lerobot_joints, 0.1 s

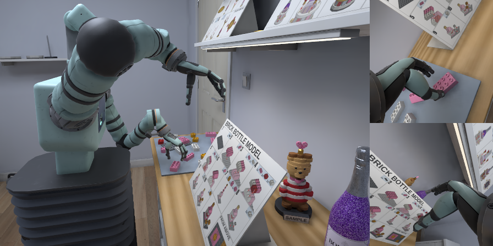R joints 121 87 -81 135 -148 123 -141, 413 -266 383, 16 -27 -95, 93 -27 23, 81, tips 13 -10 103, 18 89 104, 3 89 105. L joints 20 12 -34 129 48 -121 63, 373 46 60, 0 0 -100, -91 42 0, 48, tips 13 -9 104, 18 -69 105, 3 -70 105. Torso joints 273. Base. Camera 228 -883 504, 19 94 -29, 98 -20 -2
{"right_j1.pos": 121.1, "right_j2.pos": 86.6, "right_j3.pos": -81.0, "right_j4.pos": 135.0, "right_j5.pos": -148.0, "right_j6.pos": 123.2, "right_j7.pos": -140.6, "right_grip.pos": 100, "right_thumb_x.pos": 12.7, "right_thumb_y.pos": -10.3, "right_thumb_z.pos": 103.3, "right_index_x.pos": 17.8, "right_index_y.pos": 89.0, "right_index_z.pos": 104.3, "right_middle_x.pos": 3.4, "right_middle_y.pos": 89.5, "right_middle_z.pos": 105.3, "left_j1.pos": 19.9, "left_j2.pos": 11.9, "left_j3.pos": -33.8, "left_j4.pos": 129.3, "left_j5.pos": 48.3, "left_j6.pos": -120.9, "left_j7.pos": 62.7, "left_grip.pos": 59, "left_thumb_x.pos": 12.9, "left_thumb_y.pos": -8.8, "left_thumb_z.pos": 104.1, "left_index_x.pos": 17.9, "left_index_y.pos": -69.0, "left_index_z.pos": 105.4, "left_middle_x.pos": 3.2, "left_middle_y.pos": -69.8, "left_middle_z.pos": 105.3, "t1.pos": 273.5, "forward.pos": 0.0, "left.pos": 0.0, "turn_left.pos": 0.0}

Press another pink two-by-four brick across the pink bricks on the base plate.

{"right_j1.pos": 121.1, "right_j2.pos": 86.6, "right_j3.pos": -81.0, "right_j4.pos": 135.0, "right_j5.pos": -148.0, "right_j6.pos": 123.2, "right_j7.pos": -140.6, "right_grip.pos": 100, "right_thumb_x.pos": 12.6, "right_thumb_y.pos": -10.2, "right_thumb_z.pos": 103.3, "right_index_x.pos": 17.8, "right_index_y.pos": 89.0, "right_index_z.pos": 104.3, "right_middle_x.pos": 3.4, "right_middle_y.pos": 89.4, "right_middle_z.pos": 105.3, "left_j1.pos": 19.0, "left_j2.pos": 13.0, "left_j3.pos": -35.4, "left_j4.pos": 128.5, "left_j5.pos": 45.8, "left_j6.pos": -117.4, "left_j7.pos": 61.9, "left_grip.pos": 60, "left_thumb_x.pos": 12.9, "left_thumb_y.pos": -8.7, "left_thumb_z.pos": 104.1, "left_index_x.pos": 17.9, "left_index_y.pos": -69.2, "left_index_z.pos": 105.4, "left_middle_x.pos": 3.2, "left_middle_y.pos": -70.0, "left_middle_z.pos": 105.2, "t1.pos": 273.5, "forward.pos": 0.0, "left.pos": 0.0, "turn_left.pos": 0.0}
